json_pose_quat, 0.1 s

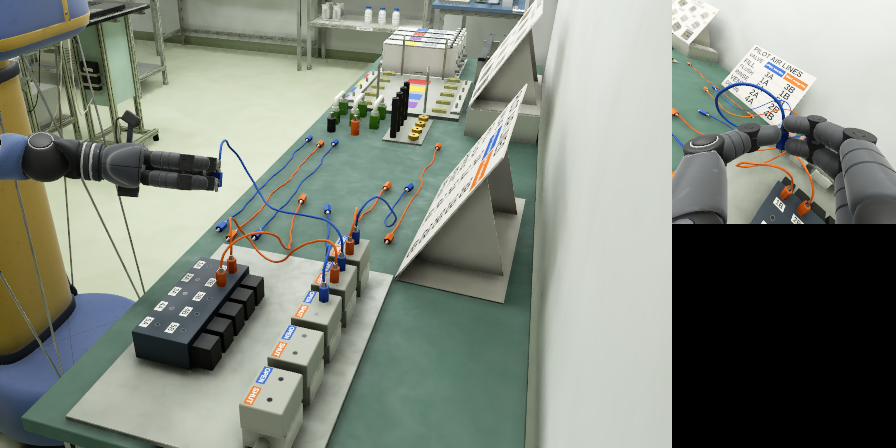R 766 -412 204, 91 38 -15, 41 -83 38, 3, tips 0 -15 160, 15 8 161, -15 12 161. Camera 1176 -1233 622, -22 84 -49, 97 26 2
{"arm": {"position": [0.766, -0.412, 0.204], "rotation": [0.001, -0.699, -0.290, -0.654], "gripper": 0.003, "thumb": [0.000, -0.015, 0.160], "index": [0.015, 0.008, 0.161], "middle": [-0.015, 0.012, 0.161]}}

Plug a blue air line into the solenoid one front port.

{"arm": {"position": [0.742, -0.460, 0.183], "rotation": [0.083, -0.705, -0.198, -0.676], "gripper": 0.000, "thumb": [0.000, 0.004, 0.147], "index": [0.015, -0.006, 0.152], "middle": [-0.015, -0.005, 0.151]}}
